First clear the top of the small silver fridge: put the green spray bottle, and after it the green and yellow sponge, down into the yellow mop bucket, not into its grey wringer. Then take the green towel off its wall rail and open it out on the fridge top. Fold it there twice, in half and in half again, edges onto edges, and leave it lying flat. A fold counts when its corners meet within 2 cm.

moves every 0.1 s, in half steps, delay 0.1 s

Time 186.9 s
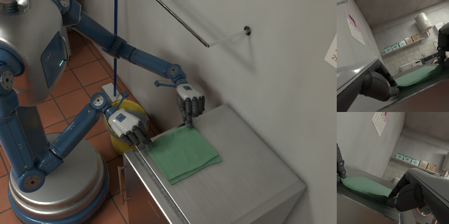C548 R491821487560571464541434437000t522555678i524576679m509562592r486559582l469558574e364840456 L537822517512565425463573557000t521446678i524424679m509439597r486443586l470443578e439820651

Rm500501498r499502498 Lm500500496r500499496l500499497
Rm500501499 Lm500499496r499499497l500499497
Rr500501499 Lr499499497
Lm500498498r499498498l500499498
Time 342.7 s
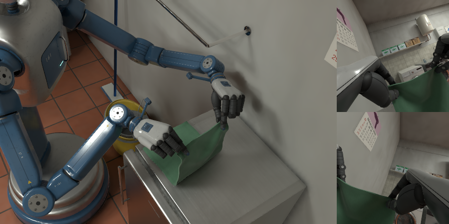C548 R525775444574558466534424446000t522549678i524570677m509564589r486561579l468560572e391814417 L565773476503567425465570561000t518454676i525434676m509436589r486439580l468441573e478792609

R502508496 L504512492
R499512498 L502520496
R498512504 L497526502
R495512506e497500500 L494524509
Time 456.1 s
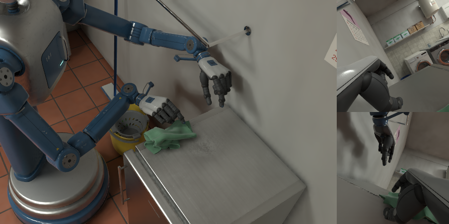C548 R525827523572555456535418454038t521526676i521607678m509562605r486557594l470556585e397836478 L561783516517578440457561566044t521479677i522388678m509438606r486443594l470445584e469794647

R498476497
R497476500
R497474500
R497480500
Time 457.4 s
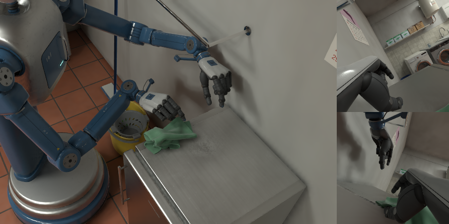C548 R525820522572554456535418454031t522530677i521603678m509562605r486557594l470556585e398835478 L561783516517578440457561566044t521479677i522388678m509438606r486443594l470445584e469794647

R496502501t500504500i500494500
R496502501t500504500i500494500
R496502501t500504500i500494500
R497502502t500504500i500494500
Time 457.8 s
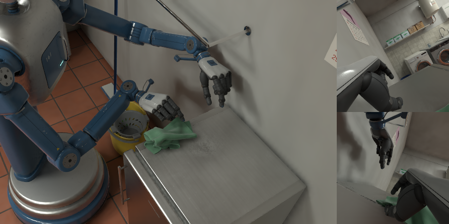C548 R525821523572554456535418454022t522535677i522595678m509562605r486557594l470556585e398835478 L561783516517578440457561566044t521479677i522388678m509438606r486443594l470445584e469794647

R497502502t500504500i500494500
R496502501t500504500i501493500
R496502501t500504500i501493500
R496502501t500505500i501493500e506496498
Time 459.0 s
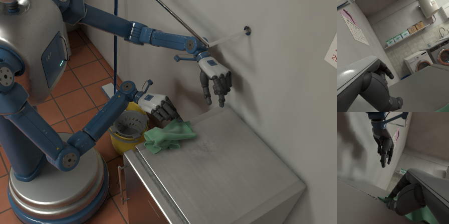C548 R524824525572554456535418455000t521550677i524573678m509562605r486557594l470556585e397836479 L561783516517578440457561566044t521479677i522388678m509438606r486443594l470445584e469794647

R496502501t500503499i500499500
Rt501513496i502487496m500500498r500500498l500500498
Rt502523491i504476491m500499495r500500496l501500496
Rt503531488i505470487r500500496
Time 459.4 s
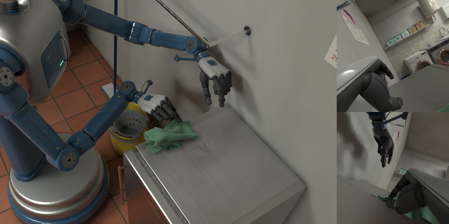C548 R523825525572554456534418454000t521552677i524574679m509562604r486557592l470556584e397836479 L561783516517578440457561566044t521479677i522388678m509438606r486443594l470445584e469794647

Rm500500495r500500496l501501496
Rm500500495r500500496l501501496
Rr500501496
R499494498m500500496r500501496l500501497
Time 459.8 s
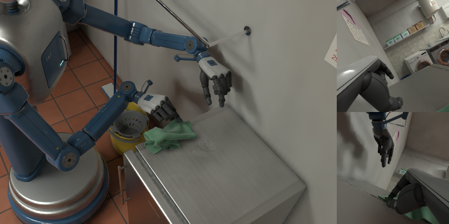C548 R523825525572554456535418454000t522552677i525573678m509561597r486557587l470557578e397836479 L561783516517578440457561566044t521479677i522388678m509438606r486443594l470445584e469794647

R495478494m500500496r499501496l500501497
R493460487m500500496r499501496l500501497
R492448481503500500500m500501496l500501497
R491442477r500502498e510494483
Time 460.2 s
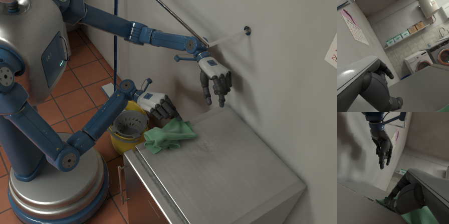C548 R523820523572555456535418454000t522552677i525573678m509561592r486558582l470558574e397836478 L561783516517578440457561566044t521479677i522388678m509438606r486443594l470445584e469794647

R489434468502498499500m500502498r500502498l500501498e511494470
R490426458502494499500e508492460
R488418449504492499500r499502499e505492452
R486410443504490499500m500501499e506490446
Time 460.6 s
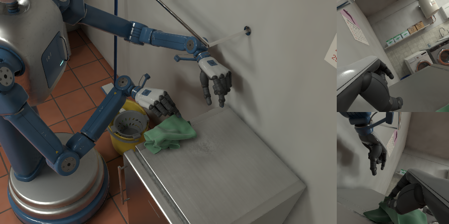C548 R521807517573556460536419454000t522552677i525573678m509563589r486560580l469559572e398835473 L562783516517578439457561566044t521479677i522388678m509438606r486443594l470445584e469794647

R487408441504490499500e507488445
R487408441504490499500e510484446
R488408439503490498500e513480446
R490408438503490498500e515480445
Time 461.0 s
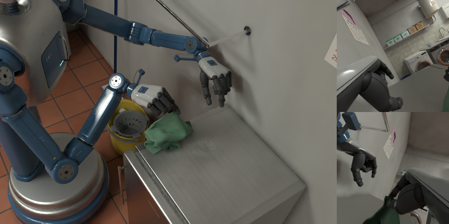C548 R519788506575557467540421454000t522552677i525573678m509564589r485561580l469559572e399832462 L561783516517578440457561566044t521479677i522388678m509438606r486443594l470445584e469794647

R496410436503488498500e519476444
R501412433504488499500e521470440
R507414431504486499500e523466436
R512414427504486499500e525460435
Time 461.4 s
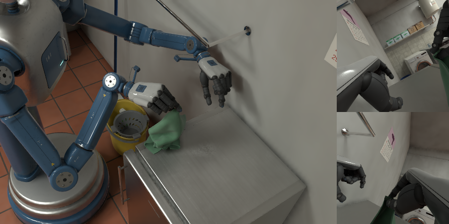C548 R519773495577558474544422455000t522552677i525573678m509564589r485561580l469559572e402827451 L561783516517578440457561566044t521479677i522388678m509438606r486443594l470445584e469794647

R515418428506486501500e524458434
R515418428506486501500e522452435
R516418429504486499500e519450434 L497496500
R514422433504488499500
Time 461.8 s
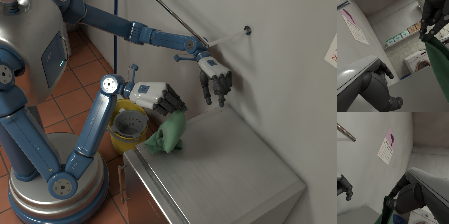C548 R523754479579560486550425457000t522552677i525573678m509564589r485561580l469559572e407819437 L562783516517578440457561566044t521479677i522388678m509438606r486443594l470445584e469794647

R511436443503490500500
R507452458503492500500
R502474479
hold
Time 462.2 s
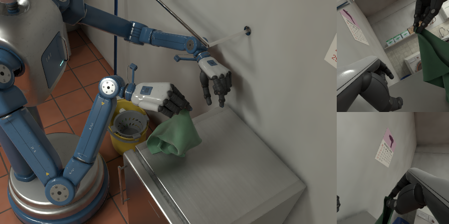C548 R526743469579561493554426459000t522553677i525573678m509564589r485561580l469559572e411810427 L561783516517578440457561567044t521479677i522388678m509438606r486443594l470445584e469794648

R498498501
hold
hold
R497498500
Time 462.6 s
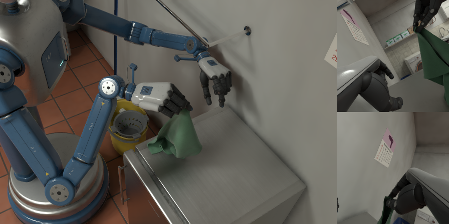C548 R526743469579561493553426459000t522553677i525573678m509564589r485561580l469559572e411810427 L561783516517578440457561567044t521479677i522388678m509438606r486443594l470445584e469794648

hold
hold
hold
hold
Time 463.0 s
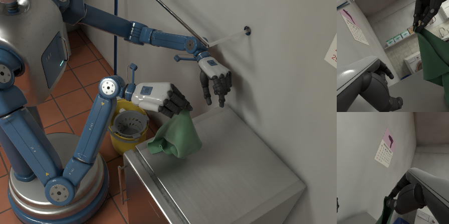C548 R526743469579561493553426459000t522553677i525573678m509564589r485561580l469559572e411810427 L561783516517578440457561567044t521479677i522388678m509438606r486443594l470445584e469794648

hold
hold
R497498500500498500500
hold
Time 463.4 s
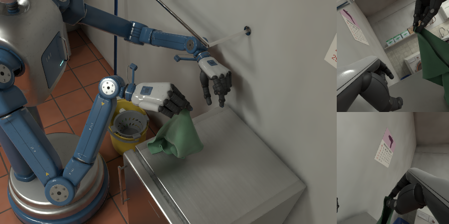C548 R526743469579561493553426459000t522553677i525573678m509564589r485561580l469559572e411810427 L561783516517578440457561567044t521479677i522388678m509438606r486443594l470445584e469794648

hold
hold
hold
hold
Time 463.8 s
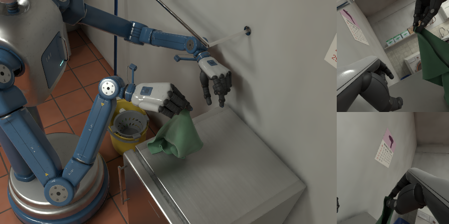C548 R526743469579561493554426459000t522553677i525573678m509564589r485561580l469559572e410810426 L561783516517578440457561567044t521479677i522388678m509438606r486443594l470445584e469794648

hold
hold
hold
hold
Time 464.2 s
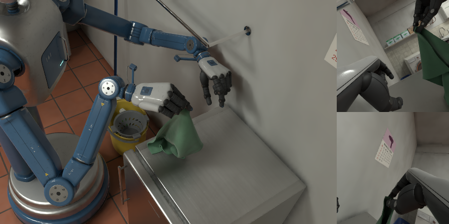C548 R526743469579561493554426459000t522553677i525573678m509564589r485561580l469559572e410810426 L561783516517578440457561567044t521479677i522388678m509438606r486443594l470445584e469794648

hold
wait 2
R499480481504500499500 L493502507498498501500
R500464463508498501500 L486504515498498504500
R501446443513494501500e506468464 L480508524496496505500
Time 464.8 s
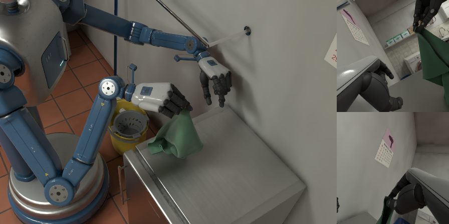C548 R526742468579561494553426459000t522552677i525573678m509564589r485561580l469559572e410810426 L561783517517578439457561566044t521479677i522388678m509438606r486443594l470445584e468794648

R501438433514494499500e504462458 L477508526497496507500
R501434426517494500500e505460459 L475512528496496508500
R502434427517494500500 L478512528496496508500
R502434427514494499500 L478514528496496508500e481506528
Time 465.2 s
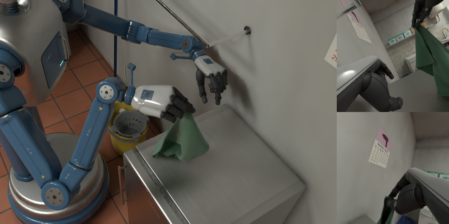C548 R527731456579562503556431454000t522553677i525573678m509564589r485561580l469559572e412802418 L557785522516577438452561563044t521479677i522388678m509438606r486443594l470445584e464797654

R503436429516496498500 L477512529497496510500e481504528
R500450438522496499500 L473514532495496511500
R498472452527496500500 L471518531495496514500
R496510481532496499500 L472520530493496515500
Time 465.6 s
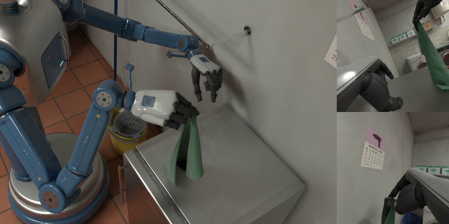C548 R528719442578561515558438448000t522553677i525573678m509564589r485561580l469559572e413795412 L553788528513576436446560560044t521479677i522388678m509438606r486443594l470445584e459798660

R494542509536498499500 L473520524492496516500
R495562531536500499500 L476520522492496516500
R496564545532500499500 L477518519492496516500
R498556563519500499500 L482514516494496512500
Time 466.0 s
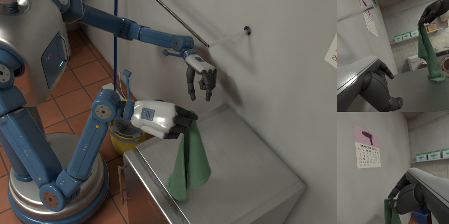C548 R527723441578556529560450437000t521553677i525572678m509564589r485561580l469559572e410804419 L548792532508574433439557555044t521479677i522388678m509438606r486443594l470445584e452801666

R502548575507502500500 L485510511494498509500
R504540584e505530551 L490506507496498508500
R505538585e505526548 L491508504497498507500
R503536586 L491508504496498505500
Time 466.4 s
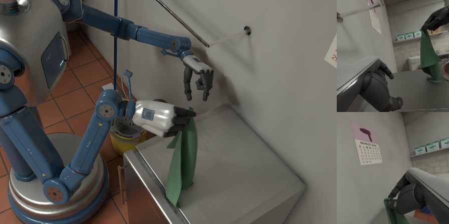C548 R528735457578551535559458431000t521553677i525572678m509564589r485561580l469559572e409814431 L544795535504571429433554551044t521479677i522388678m509438606r486443594l470445584e448803668

R502538585 L489508505496498505500
R504540584 L489506505495498506500
R505538585501498502500 L489506505496498508500
R504536584e500524554 L491508504497498507500
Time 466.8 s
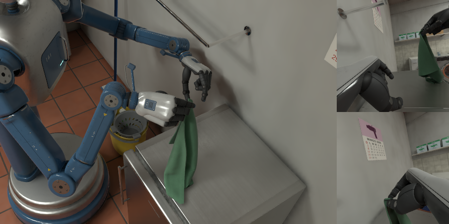C548 R529743472578552535559457431000t521553677i525572678m509564589r485561580l469559572e409820443 L543797536502569428430553548044t521479677i522388678m509438606r486443594l470445584e446804669

R503536579e498514528 L491506504496498505500
R501530566e498500497 L492504503495498504500
R501522549e499498496 L494502502497498502500
R499510526 L494500499
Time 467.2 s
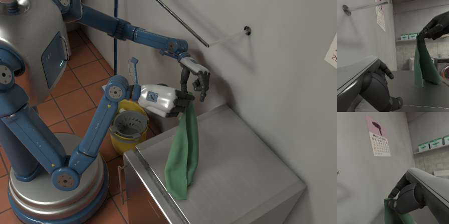C548 R530751491578552535559458431000t521553677i525572678m509564589r485561580l469559572e409823449 L541799537500567425427551545044t521479677i522388678m509438606r486443594l470445584e444805670

hold
hold
hold
hold
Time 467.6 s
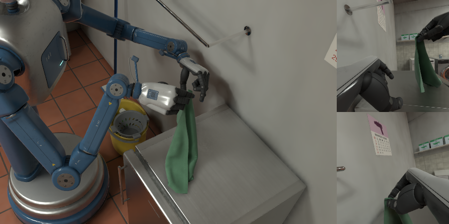C548 R530753494578552535559458431000t521553677i525572678m509564589r485561580l469559572e409823450 L541799537500566425426551545044t521479677i522388678m509438606r486443594l470445584e443805670

hold
hold
hold
hold
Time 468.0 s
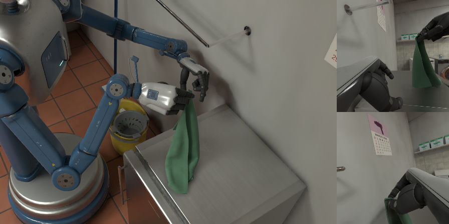C548 R530753494578552536560458432000t521553677i525572678m509564589r485561580l469559572e409823450 L541799537500566425426551545044t521479677i522388678m509438606r486443594l470445584e443805670

hold
hold
hold
hold
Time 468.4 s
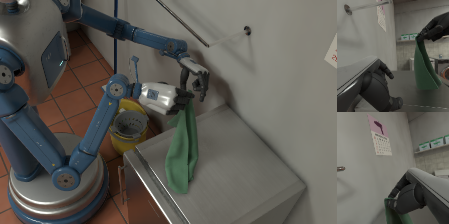C548 R530753494578552536560458432000t521553677i525572678m509564589r485561580l469559572e409823450 L541799537500566425426551545044t521479677i522388678m509438606r486443594l470445584e443805670

hold
hold
hold
hold
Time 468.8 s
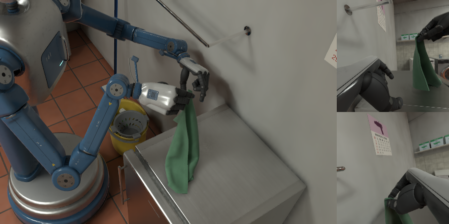C548 R530753494578552536560458432000t521553677i525572678m509564589r485561580l469559572e409823450 L541799537500566425426551545044t521479677i522388678m509438606r486443594l470445584e443805670

hold
hold
hold
hold
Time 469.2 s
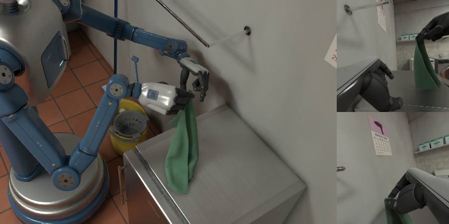C548 R530753494578552536560458432000t521553677i525572678m509564589r485561580l469559572e409823450 L541799537500566425426551545044t521479677i522388678m509438606r486443594l470445584e443805670

hold
hold
hold
hold
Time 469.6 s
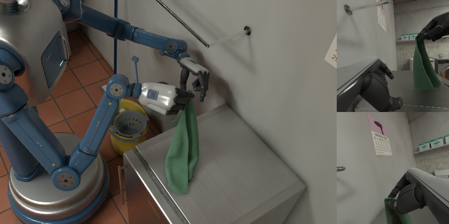C548 R530753494578552536560458432000t521553677i525572678m509564589r485561580l469559572e409823450 L541799537500566425426551545044t521479677i522388678m509438606r486443594l470445584e443805670

hold
hold
hold
hold
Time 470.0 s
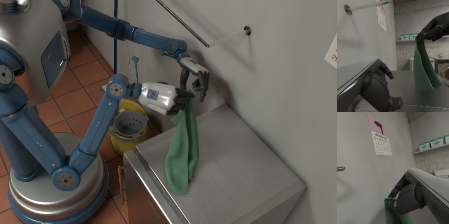C548 R530753494578552536560458432000t521553677i525572678m509564589r485561580l469559572e409823450 L541799537500566425426551545044t521479677i522388678m509438606r486443594l470445584e443805670

hold
hold
hold
hold
